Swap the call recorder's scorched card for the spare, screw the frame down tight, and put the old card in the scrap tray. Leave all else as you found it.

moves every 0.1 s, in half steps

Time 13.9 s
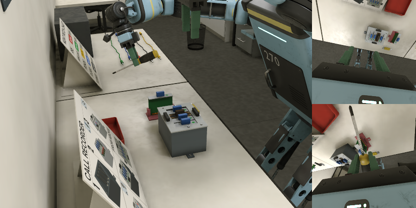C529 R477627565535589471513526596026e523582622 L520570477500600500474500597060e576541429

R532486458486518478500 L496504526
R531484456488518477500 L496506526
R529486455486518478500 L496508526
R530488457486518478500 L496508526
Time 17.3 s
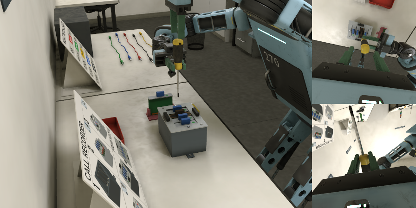C529 R514608509527500404596501527026e530607633 L513582512500600498474502596060e563544456

L501538506496500500500e494506502
L501544502496500502500
L501546497
L501546497
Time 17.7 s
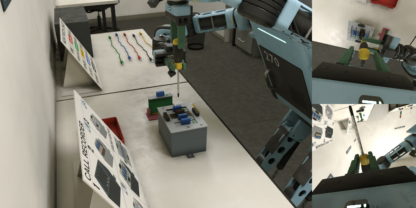C529 R514608509527500404596501527026e530607633 L514592513500600495474505596060e561546455

L499538498
L499534498
L500526500
L500520500
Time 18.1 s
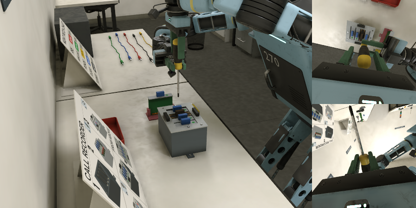C529 R514608509527500404596501527026e530607633 L513599512500600495474505596060e560550453

L500510500
hold
hold
L503500501499500498485
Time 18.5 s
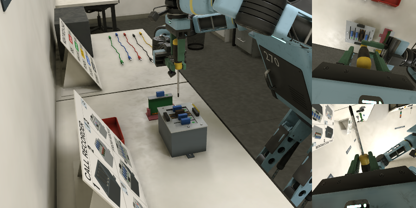C529 R514608509527500404596501527026e530607633 L513600512500600495474505596060e560550453

L503498501499500498460
L501500502500500500460
L500500500500500500460
L500500500
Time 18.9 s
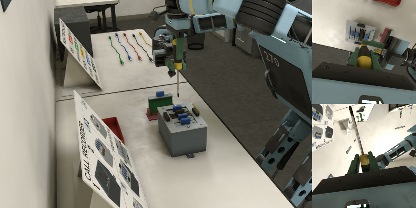C529 R514608509527500404596501527026e530607633 L514600512500600494474505596029e559550453

hold
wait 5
R500500500500500500518
hold
hold
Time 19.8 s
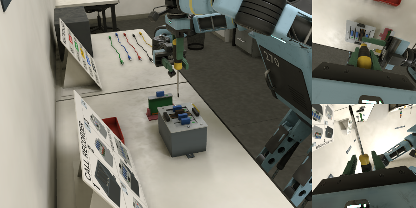C529 R514608509527500404596501527044e530607633 L514600512500600494474505596029e559550453

hold
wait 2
R498498510
R495498519
R494500531
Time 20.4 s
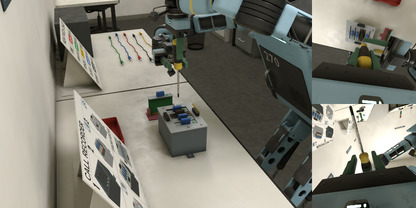C529 R513608511527500404596501527044e531607634 L514600512500600495474505596029e559550453

R490500539
R487498547
R485498552
R486500549e517488530
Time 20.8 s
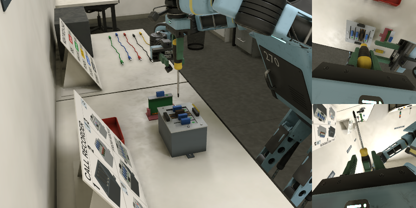C529 R511607521526500404596501526044e535606641 L514600512500600495474505596029e559550453

R487500542
R490498533
R493498525
R497500512
